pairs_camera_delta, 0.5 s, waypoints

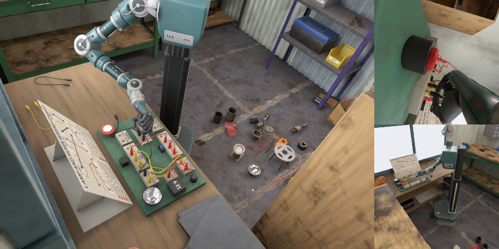R -211 39 1197, -35 87 -34, 93 28 -25, 1, tips 18 35 106, 19 56 108, 7 45 63, -10 43 56, -22 42 51. Base. Camera 1791, 14 -66 -74

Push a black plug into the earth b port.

position x=+0 y=+0 z=-1 rotation rx=+0.1 ry=+0.0 rz=+0.0 grip=-1 thumb thumb_x=+0 thumb_y=+7 thumb_z=-3 index index_x=+1 index_y=-6 index_z=-3 middle middle_x=+0 middle_y=-1 middle_z=+1 ring ring_x=+0 ring_y=+0 ring_z=+0 little little_x=+0 little_y=+0 little_z=+0 | base forward=+0 left=+0 turn_left=+0.0
